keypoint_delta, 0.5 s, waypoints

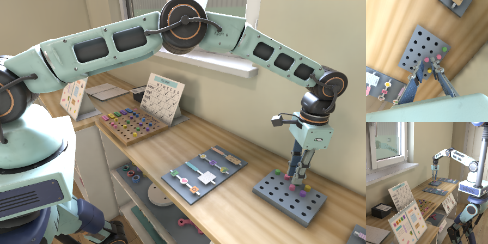R 324 438 473, -1 100 1, 6 0 100, 24. Base. Camera 1281, -1 48 88, 100 2 0

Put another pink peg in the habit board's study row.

R502541498503499499505499499 B500500500
